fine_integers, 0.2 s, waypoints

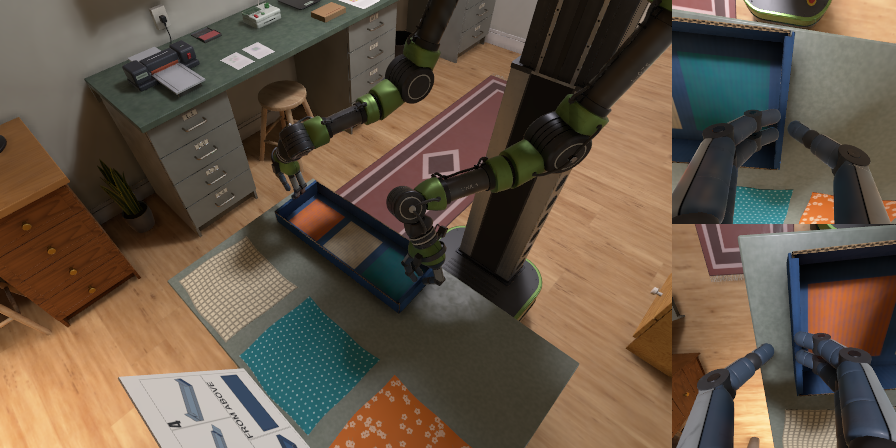R 541 -435 67, 0 1 -100, -5 100 1, 23, tips 0 -20 146, 12 20 147, -12 20 147. L 517 54 71, 1 -1 -100, -5 100 -1, 8, tips 0 13 141, 12 -12 144, -12 -12 145. Base. Camera 1009 341 950, -40 -50 -77, -72 69 -7
54078,-43466,6688,-787,31389,147,2255,0,-1982,14576,1152,1979,14655,-1151,1988,14659,51730,5444,7126,-776,31357,-159,797,0,1274,14103,1152,-1229,14449,-1151,-1237,14458,0,0,0

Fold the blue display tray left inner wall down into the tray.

53885,-43274,5391,-698,31481,-182,3162,0,-1973,14580,1152,2773,15039,-1152,2984,15049,51799,6341,7073,-792,31400,-180,1739,0,1774,14503,1152,-1829,14649,-1151,-1737,14658,24,-1,1
